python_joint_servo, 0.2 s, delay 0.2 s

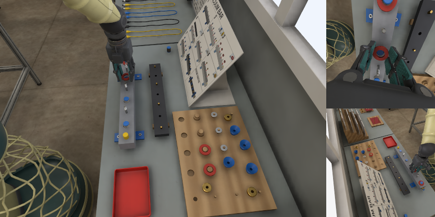R joints 145 6 21 111 -27 -40 -17, 679 -87 90, 1 -1 -100, 80 -60 1, 36. Torso joints 530. Camera 485 -692 668, 31 52 -80, 84 -54 -3
arm.servo_j([2.535, 0.105, 0.364, 1.944, -0.472, -0.698, -0.301])
arm.gripper.move(0.036)
torso.move(0.530)

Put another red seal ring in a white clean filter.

arm.servo_j([2.527, 0.100, 0.361, 1.947, -0.473, -0.686, -0.298])
arm.gripper.move(0.026)
